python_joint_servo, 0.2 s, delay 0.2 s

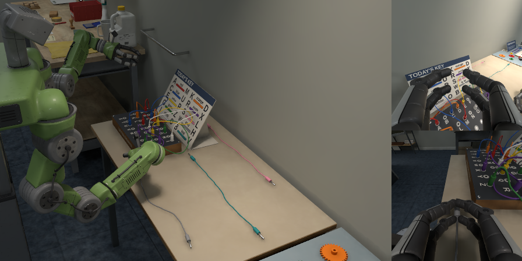R joints -17 -27 62 76 89 -109 59, 405 115 62, -3 83 -55, 100 4 1, 0, tips 18 -6 146, 18 4 146, -18 9 147, -18 -7 146. L joints 54 19 94 3 115 -121 67, 559 451 360, 77 -56 -31, -59 -81 1, 21, tips 18 18 147, 18 -18 147, -18 -19 146, -18 19 147. Torso joints 611. Base. Camera -60 -1360 1051, 40 78 -49, 89 -45 1
right.servo_j([-0.300, -0.473, 1.078, 1.318, 1.545, -1.894, 1.032])
right.gripper.move(0.000)
right.move_thumb(0.018, -0.006, 0.146)
right.move_index(0.018, 0.004, 0.146)
right.move_middle(-0.018, 0.009, 0.147)
right.move_ring(-0.018, -0.007, 0.146)
left.servo_j([0.943, 0.331, 1.641, 0.057, 2.012, -2.114, 1.168])
left.gripper.move(0.021)
left.move_thumb(0.018, 0.018, 0.147)
left.move_index(0.018, -0.018, 0.147)
left.move_middle(-0.018, -0.019, 0.146)
left.move_ring(-0.018, 0.019, 0.147)
torso.move(0.611)
base.move(0.000, 0.000, 0.000)

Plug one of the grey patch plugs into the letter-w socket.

right.servo_j([-0.467, -0.211, 1.302, 0.986, 1.623, -2.432, 1.336])
right.move_thumb(0.018, 0.008, 0.139)
right.move_index(0.018, -0.018, 0.135)
right.move_middle(-0.018, -0.014, 0.135)
right.move_ring(-0.018, 0.014, 0.135)
